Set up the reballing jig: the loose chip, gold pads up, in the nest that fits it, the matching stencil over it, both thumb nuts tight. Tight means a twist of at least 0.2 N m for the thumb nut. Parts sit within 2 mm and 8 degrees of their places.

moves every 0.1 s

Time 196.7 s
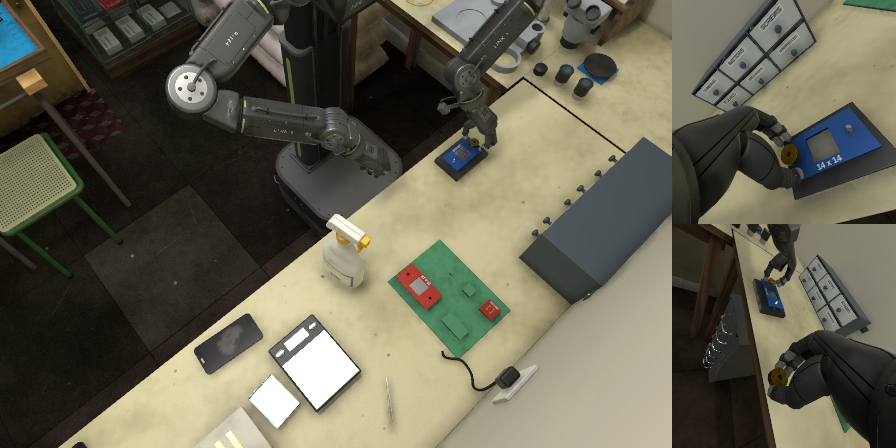C564 R524747409500600500600500494018t513523604i519554605m505553605r491536547l482535543e430678411 L593757437500600501417500556038t513486604i520436606m505435605r492466555l482467550e616669494

L499499501499480500500
L500499500499491499500
hold
hold
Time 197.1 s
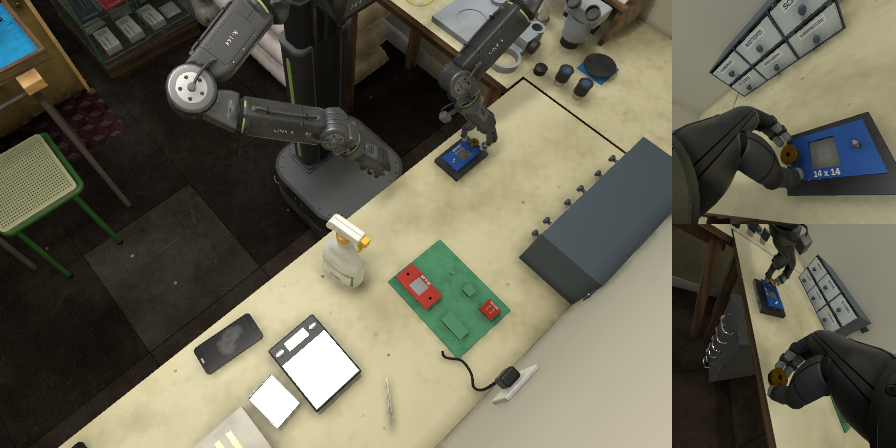C564 R524747409500600500600500494018t513523604i519554605m505553605r491536547l482535543e430678411 L593757437500600500409500541038t513486604i520436606m505435605r492466555l482467550e614670491

L500500501500500500500
hold
Lt500496500i500505500m500504500
Rt499512497i500493498 L500499501t500495500i500506500m500505500
L500498502500501500500i500506500m500505500
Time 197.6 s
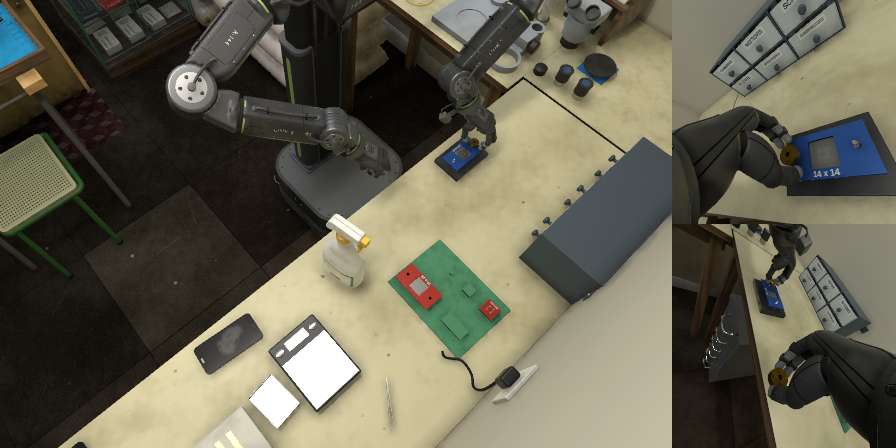C564 R524747409500600500600500494018t512523604i520554605m505553605r491536547l482535543e430678411 L593757437500600500409500541030t513483604i520441606m505439605r492466555l482467550e614670491

L500498502500502500500t500496500i500506500m500505500
L500499501500503500500t500496500i500506500m500505500
L500499501500503500500i500506500m500505500
Rt502512497 L500499501500504500500t500496500m500505500
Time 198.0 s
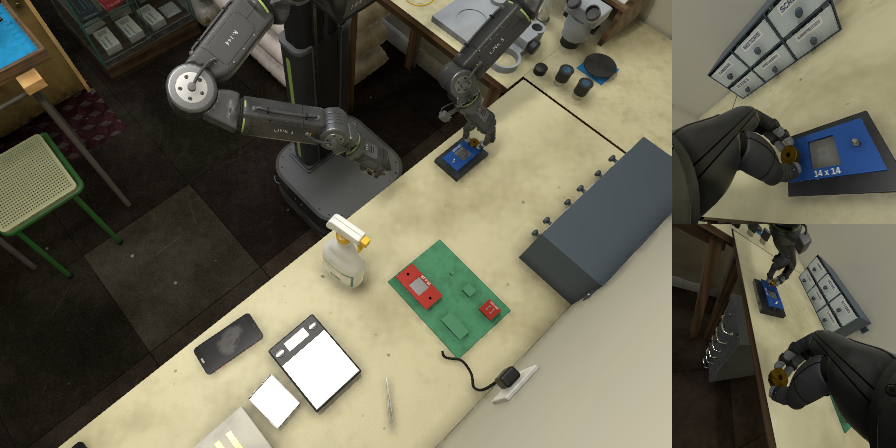C564 R524747409500600500600500494018t511523604i520554605m505553605r491536547l482535543e430678411 L593757437500600501410500544022t513479604i520446606m505444605r492466555l482467550e614669492

L500499501499505500500t500496500i500501499m500505500
L500500502499507500500t500498500i499504499m500501500e502494501
Re501500498 L500499502500512500500t500492498i499507498m500504498r500500499
L500499502500518500500t501487496i499509498m500506497r500500497l500500498
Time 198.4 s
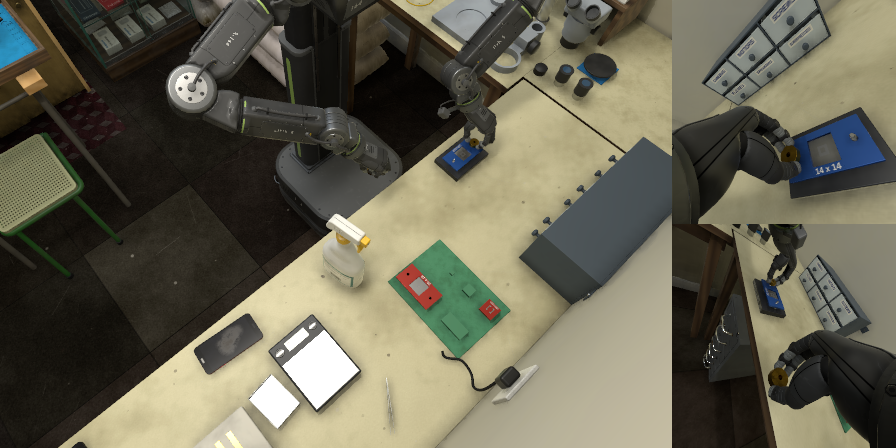C564 R524747409500600500600500494018t512523604i520554605m505553605r491536547l482535543e430678411 L593757437501600500414501551020t513478605i520446606m505445606r492466555l482467550e615668492

L500499502500524500500t500488496l501500498e511495514
L500500502500528501500t500487496i499510497m500507497e516504523
L500499502500532501500t500486496i498510497r500500498l501499498e520512532
Rt503512497 L500500502500536500500t500484496i498511497m500508497r500500498e520514535
